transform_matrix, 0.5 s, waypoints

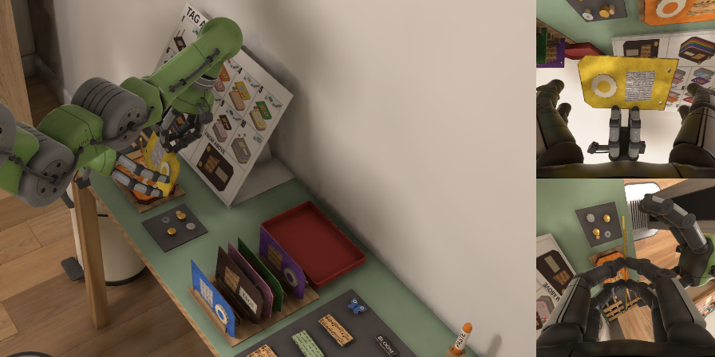R 508 56 193, -40 6 -92, -91 13 40, 0, tips 19 -7 146, 18 6 146, -18 6 146, -18 -7 146. L 466 62 161, 91 -13 -40, 14 99 0, 126, tips 18 89 137, 18 -89 137, -18 -89 137, -18 89 137. Base. Camera -11 -1001 1239, 43 58 -70, 84 -53 8
right matrix: -0.140 -0.907 -0.398 0.508 -0.990 0.126 0.061 0.056 -0.005 0.402 -0.916 0.193; gripper: 0.000; thumb: 0.019 -0.007 0.146; index: 0.018 0.006 0.146; middle: -0.018 0.006 0.146; ring: -0.018 -0.007 0.146
left matrix: -0.396 0.140 0.907 0.466 0.052 0.990 -0.130 0.062 -0.917 -0.004 -0.400 0.161; gripper: 0.126; thumb: 0.018 0.089 0.137; index: 0.018 -0.089 0.137; middle: -0.018 -0.089 0.137; ring: -0.018 0.089 0.137
base: 0.000 0.000 0.000

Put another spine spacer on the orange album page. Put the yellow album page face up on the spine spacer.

right matrix: -0.140 -0.907 -0.398 0.508 -0.990 0.126 0.062 0.057 -0.006 0.402 -0.915 0.193; thumb: 0.019 0.006 0.140; index: 0.018 -0.012 0.137; middle: -0.018 -0.012 0.137; ring: -0.018 0.011 0.137
left matrix: -0.396 0.140 0.907 0.474 0.051 0.990 -0.130 0.061 -0.917 -0.006 -0.399 0.155
base: -0.001 0.000 0.000
